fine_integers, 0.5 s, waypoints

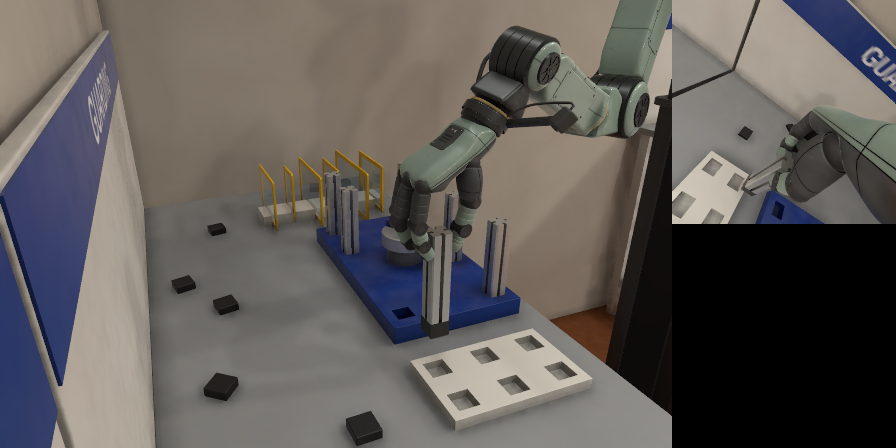R 624 274 211, 0 0 -100, 99 10 0, 24, tips 20 34 149, 27 77 150, 5 77 150, -16 71 145. Base. Camera 900 873 532, -20 -89 -41, -97 23 -4
62431,27385,21077,21023,23314,17,2443,1966,3368,14869,2674,7700,15041,485,7742,14999,-1637,7068,14545,0,0,0

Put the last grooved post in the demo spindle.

63144,18369,19677,21019,23296,-45,917,2167,5366,14368,2634,6306,14653,558,7080,14800,-1639,7061,14548,-8,0,2
